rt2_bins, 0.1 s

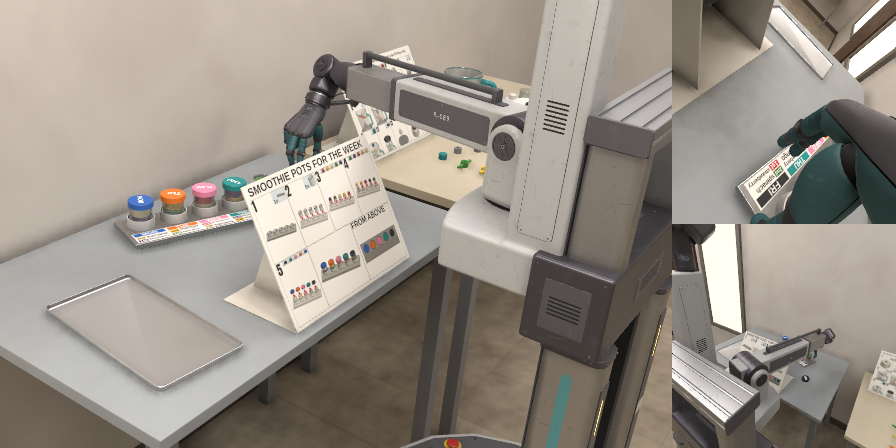R 631 -30 137, 1 1 -100, -6 100 1, 68, tips 15 6 122, 24 89 123, 6 89 123, -8 32 78, -18 32 71. Base. Camera -546 1528 914, 51 -74 -44, -80 -59 6

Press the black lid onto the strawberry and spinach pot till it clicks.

0 117 123 126 127 129 126 68 128 128 128 128 128 128 128 128 128 128 128 128 128 128 128 128 128 128
